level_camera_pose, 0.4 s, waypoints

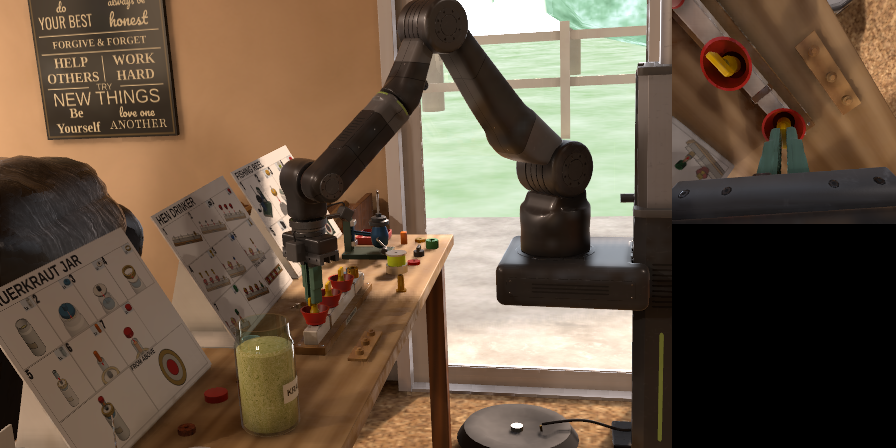R -77 509 1576, 0 100 0, 66 0 -75, 6. Base. Camera 1409, -2 23 97, 100 7 0
R481627644500600500566500425006 B500500500

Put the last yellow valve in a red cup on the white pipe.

R481627644500600500566500425033
